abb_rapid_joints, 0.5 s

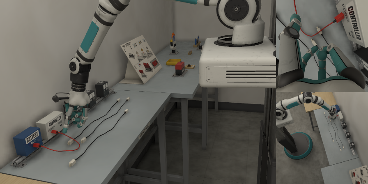R joints 9 68 76 17 29 68, 711 -71 83, 17 11 -98, -2 -99 -12, 72, tips 0 -91 147, -11 3 126, 12 17 147, 13 -17 93, -20 -6 147. Torso joints 888. Base. Camera 111 969 610, 27 -90 -33, -96 -26 -7
MoveAbsJ [9.4,67.7,75.7,17.3,28.6,67.7], vmax, fine, tool0;
g_MoveTo 72.3;
Set_thumb [0.0,-91.2,146.5];
Set_index [-11.5,2.7,126.4];
Set_middle [11.9,16.5,147.1];
Set_ring [12.6,-16.7,93.0];
Set_little [-19.6,-6.5,146.8];
Set_torso [887.6];
Set_base [0.0,0.0,0.0];

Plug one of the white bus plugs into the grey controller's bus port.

MoveAbsJ [16.8,75.2,65.0,35.3,48.3,39.5], vmax, fine, tool0;
g_MoveTo 72.5;
Set_index [-11.7,2.7,126.1];
Set_middle [11.8,16.5,147.1];
Set_ring [12.6,-16.7,93.1];
Set_little [-19.2,-7.2,146.8];
Set_base [0.1,0.0,0.0];
